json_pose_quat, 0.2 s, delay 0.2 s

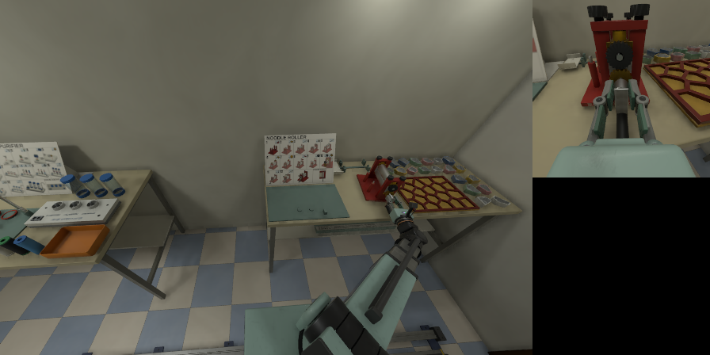R 582 -525 70, 98 -20 -5, -20 -98 1, 23. Base. Camera 37 165 791, 72 -5 -69, -6 -100 0
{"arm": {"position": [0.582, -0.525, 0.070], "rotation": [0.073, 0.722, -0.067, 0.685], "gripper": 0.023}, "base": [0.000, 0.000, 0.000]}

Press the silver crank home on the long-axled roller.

{"arm": {"position": [0.588, -0.526, 0.070], "rotation": [0.074, 0.729, -0.065, 0.678], "gripper": 0.010}}
